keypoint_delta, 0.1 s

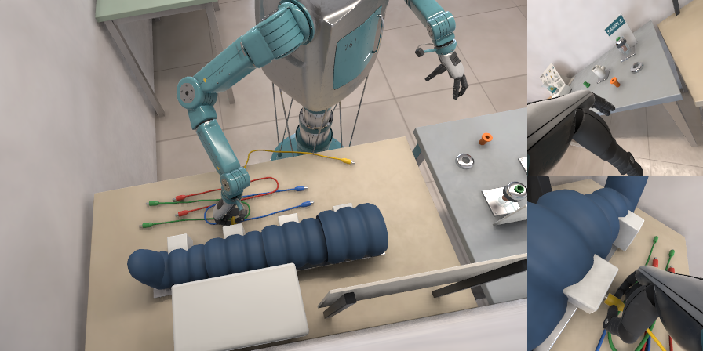R -173 1097 362, 35 92 -17, -94 34 -11, 5, tips 17 33 106, 18 60 108, 6 45 63. L 574 995 822, 0 100 0, -70 0 71, 96, tips 15 12 123, 21 -106 124, 4 -106 125. Base. Camera 1928, -6 90 44, 100 7 0

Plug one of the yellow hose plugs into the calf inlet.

R500500496496502500505498501t501506496i501492496m500500500 L500500500 B500500500
